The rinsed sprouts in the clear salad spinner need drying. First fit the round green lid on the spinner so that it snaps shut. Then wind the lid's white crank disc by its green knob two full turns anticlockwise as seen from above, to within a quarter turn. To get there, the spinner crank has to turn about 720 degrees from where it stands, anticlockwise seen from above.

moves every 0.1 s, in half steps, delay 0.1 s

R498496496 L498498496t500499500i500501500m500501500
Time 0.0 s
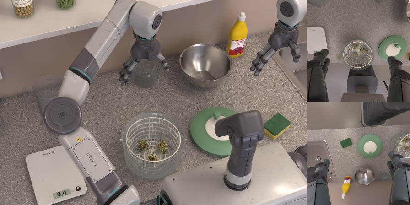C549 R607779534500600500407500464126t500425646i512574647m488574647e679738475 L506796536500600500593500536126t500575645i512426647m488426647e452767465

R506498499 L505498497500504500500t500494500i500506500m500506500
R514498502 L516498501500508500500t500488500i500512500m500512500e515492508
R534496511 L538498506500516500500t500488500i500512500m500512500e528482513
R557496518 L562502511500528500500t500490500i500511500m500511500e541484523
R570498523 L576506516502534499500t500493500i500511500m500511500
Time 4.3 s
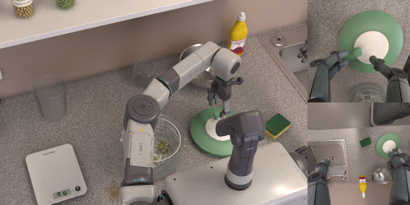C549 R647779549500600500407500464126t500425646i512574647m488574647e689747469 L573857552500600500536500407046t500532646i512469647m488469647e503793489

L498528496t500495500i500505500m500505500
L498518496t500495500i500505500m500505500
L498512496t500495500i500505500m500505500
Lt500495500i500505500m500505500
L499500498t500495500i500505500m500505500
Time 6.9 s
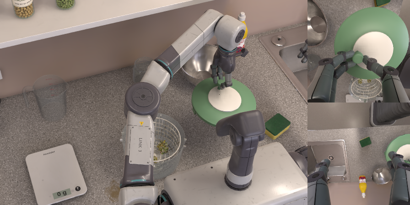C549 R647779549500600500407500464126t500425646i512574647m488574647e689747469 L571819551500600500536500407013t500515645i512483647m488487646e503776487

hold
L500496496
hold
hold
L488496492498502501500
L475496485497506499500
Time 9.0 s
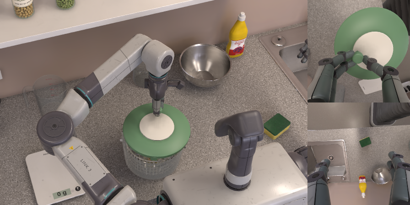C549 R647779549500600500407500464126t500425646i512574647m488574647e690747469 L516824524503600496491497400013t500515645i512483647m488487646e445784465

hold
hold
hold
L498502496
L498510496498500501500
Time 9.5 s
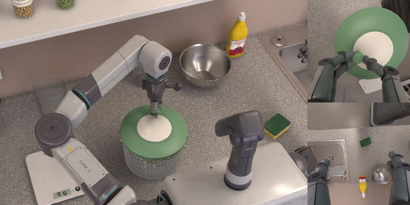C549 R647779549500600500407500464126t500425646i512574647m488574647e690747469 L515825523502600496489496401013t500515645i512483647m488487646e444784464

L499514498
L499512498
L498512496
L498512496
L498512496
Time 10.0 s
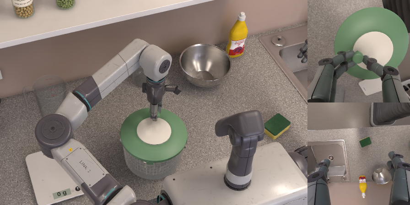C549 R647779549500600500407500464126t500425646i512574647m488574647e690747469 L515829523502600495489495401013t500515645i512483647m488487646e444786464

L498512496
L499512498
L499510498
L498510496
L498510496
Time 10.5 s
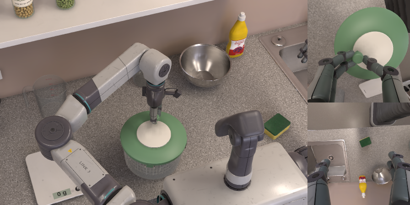C549 R647779549500600500407500464126t500425646i512574647m488574647e690747469 L515834523502600495489495401013t500515645i512483647m488487646e444788464

L498510496
L498512496
hold
hold
L498504496
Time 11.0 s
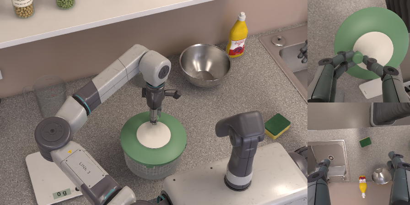C549 R647779549500600500407500464126t500425646i512574647m488574647e690747469 L515835523502600496489496401013t500515645i512483646m488487646e443789464

L498498496
L498494496
L498488496
hold
hold
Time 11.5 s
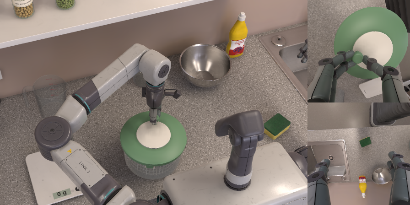C549 R647779549500600500407500464126t500425646i512574647m488574647e690747469 L515834523502600495489495401013t500515645i512483647m488487646e443789464

hold
L501492497
L501494497t500480490i500517493m500513495
L499498498t500493497i500506498m500505498
L498500496500500500500t500501500i500499500m500499500
Lt500501500i500499500m500499500
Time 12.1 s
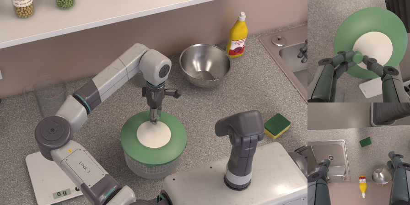C549 R647779549500600500407500464126t500425646i512574647m488574647e690747469 L515834523502600495489496401014t500516645i512482647m488486646e443788464

L498500496t500502500i500499500m500499500
L500500500t500502500i500499500m500499500
L504502505t500506500i500496500m500495500
L516500506503500501500t500511500i500489499m500487500
L527498505t500513500m500487500
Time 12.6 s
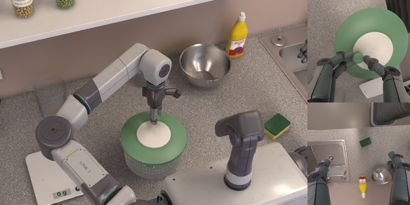C549 R647779549500600500407500464126t500425646i512574647m488574647e690747469 L515834524502600495489495401021t500519645i512479647m488483646e444789465

L529496511505500502500i500494500
L525496515505500502500t500504500i500498500m500496500
L514496520505500502500
L505496524
L497496517503500501500
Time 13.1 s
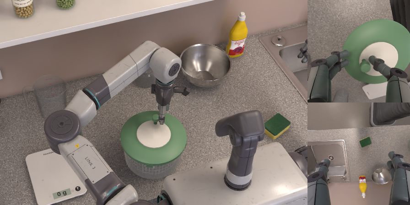C549 R647779549500600500407500464126t500425646i512574647m488574647e690747469 L522834528500600499489499401044t500531646i512470647m488471647e449788470

L492498506
L486498502
L478498506
L470498507
L462498504t500499500
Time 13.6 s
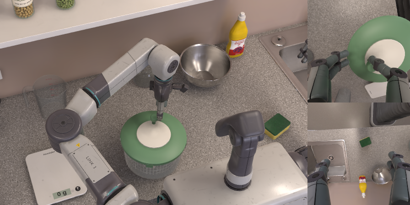C549 R647779549500600500407500464126t500425646i512574647m488574647e690747469 L520834532500600500489500401044t500531646i512470647m488471647e450788470

L454498497
L449496486
L450496473e468498469
L454498462e465496463
L463498449
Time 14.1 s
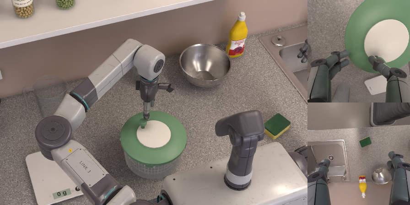C549 R647779549500600500407500464126t500425646i512574647m488574647e690747469 L509834531500600500489500401043t500530646i512470647m488471647e443788463

L475498441
L492498440
L505498440t500502500
L520498444
L534496449
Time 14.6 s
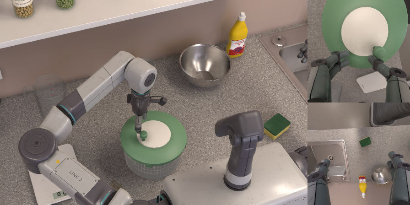C549 R647779549500600500407500464126t500425646i512574647m488574647e690747469 L503834516500600500489500401042t500530645i512470647m488471647e434788453

L548496460
L554498473
L559498488
L558498502
L555498519e541492545
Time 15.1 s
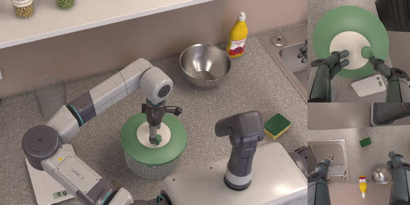C549 R647779549500600500407500464126t500425646i512574647m488574647e690747469 L516834507500600500489500401044t500531645i512470647m488471647e437788457

L548498533t500499500e542490542
L535498543
L523498549
L508498556
L496498557t500498500
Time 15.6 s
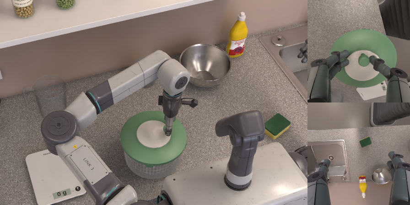C549 R647779549500600500407500464126t500425646i512574647m488574647e690747469 L527834517499600500489499401044t500532646i512470647m488471647e448786468

L478498552
L466498545
L454496534
L446496525
L440498508t500499500
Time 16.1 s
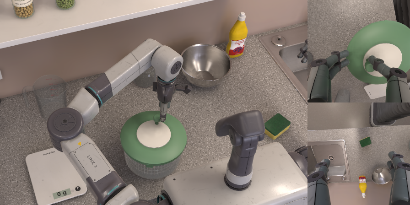C549 R647779549500600500407500464126t500425646i512574647m488574647e690747469 L521834531500600500489499401043t500530646i512470647m488471647e450787470

L438498494
L442498479
L448496464
L458496453t500501500
L472498445
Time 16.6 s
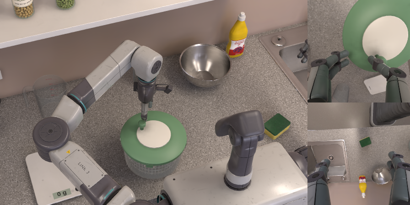C549 R647779549500600500407500464126t500425646i512574647m488574647e690747469 L506834529500600500489500401042t500529646i512470647m488471647e441788462

L487498440
L502496437t500502500e477496469
L516496440
L530498446
L542498456
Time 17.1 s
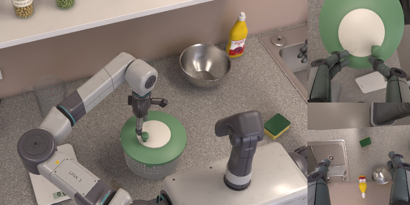C549 R647779549500600500407500464126t500425646i512574647m488574647e690747469 L504834514500600501489501401043t500530645i512470646m488471647e434788452

L549498468
L558498482
L561498498
L557498513
L550498527
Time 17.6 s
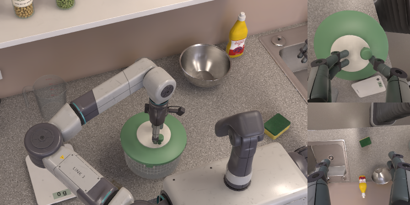C549 R647779549500600500407500464126t500425646i512574647m488574647e690747469 L518834508500600500489500401044t500531645i512470647m488471647e439787459

L540498539
L529498548t500499500e537490533
L513498551e529492524
L501496550
L491498542
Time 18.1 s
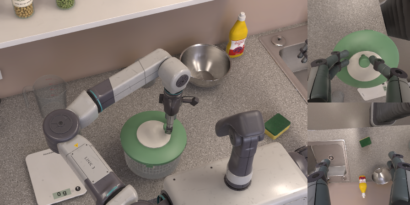C549 R647779549500600500407500464126t500425646i512574647m488574647e690747469 L528834519500600500489500401044t500532646i512470647m488471647e449785469

L485498534
L482498524
L485498516
L489496510
L493496503
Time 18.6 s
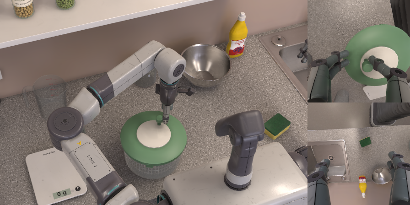C549 R647779549500600500407500464126t500425646i512574647m488574647e690747469 L525834528500600500489500401043t500531646i512470647m488471647e451786471

L496496500
hold
hold
hold
hold
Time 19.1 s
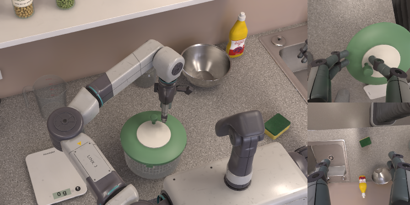C549 R647779549500600500407500464126t500425646i512574647m488574647e690747469 L524834529500600500489500401043t500531646i512470647m488471647e451786471

hold
hold
hold
L499486498t500505500i500495500m500495500
L498470496t500511500i500489500m500489500
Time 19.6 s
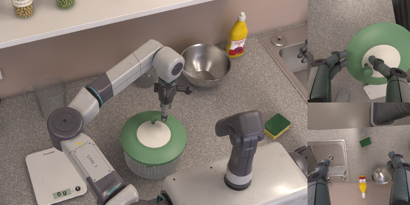C549 R647779549500600500407500464126t500425646i512574647m488574647e690747469 L524834529500600500489500401043t500531646i512470646m488471647e451786471

L500442496t500516500i500484500m500484500
L500420496t500518500i500482500m500482500
L500412496t500518500i500481500m500481500
L499412494t500519500i500481500m500481500
L499424494t500516500i500482500m500482500
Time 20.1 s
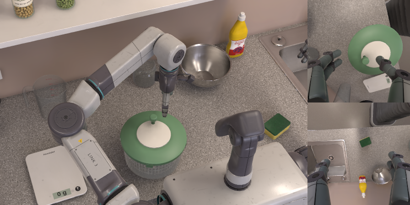C549 R647779549500600500407500464126t500425646i512574647m488574647e690747469 L524818529500600500489500401083t500551646i512451647m488451647e453779470

L497442495t500516500i500483500m500483500e513460494
L498460496t500513500e510462493
L498474496i500492500m500492500e506476495
Le504490498
Li500499500m500498500
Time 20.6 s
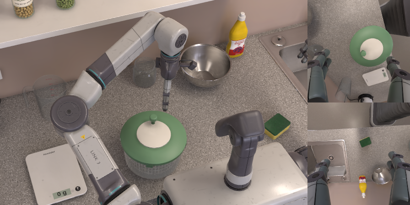C549 R647779549500600500407500464126t500425646i512574647m488574647e689747469 L524805529500600500489500401126t500574646i512427647m488428647e455770469

L499496498
hold
hold
hold
hold
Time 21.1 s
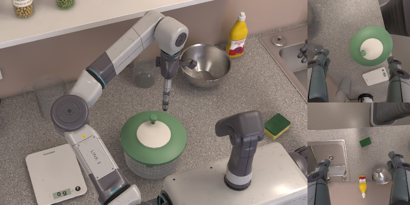C549 R647779549500600500407500464126t500425646i512574647m488574647e690747469 L524804529500600500489500401126t500575646i512426647m488426647e455770469

hold
hold
hold
hold
hold
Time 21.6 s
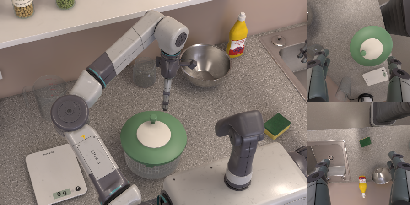C549 R647779549500600500407500464126t500425646i512574647m488574647e690747469 L524804529500600500489500401126t500575646i512426647m488426647e455770469

done
